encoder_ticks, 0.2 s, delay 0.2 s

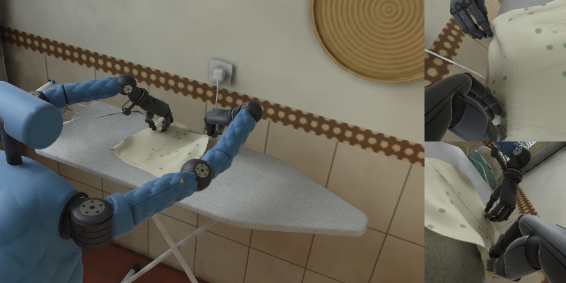R joints 104 30 -51 31 106 -88 -87, 745 -299 940, 30 21 -93, 7 97 24, 0, tips 16 42 124, 24 52 125, 6 47 124, -13 47 121. L joints 113 -5 -93 40 98 -53 -22, 743 -87 898, 24 7 -97, -46 89 -4, 16, tips 17 -30 124, 25 -61 124, 6 -63 124, -14 -64 121. Torso joints 175. Camera -645 -861 1930, 77 31 -56, 42 -91 7
3229,2394,1462,2406,3260,1042,1060,0,16,42,124,24,52,125,6,47,124,-13,47,121,3339,1986,995,2501,3163,1450,1802,16,17,-30,124,25,-61,124,6,-63,124,-14,-64,121,175

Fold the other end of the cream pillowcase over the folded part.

3231,2394,1463,2409,3259,1042,1064,0,20,71,110,22,32,116,6,38,120,-13,47,121,3341,1981,997,2493,3162,1442,1800,26,17,-27,124,26,-75,126,6,-66,124,-14,-67,121,174
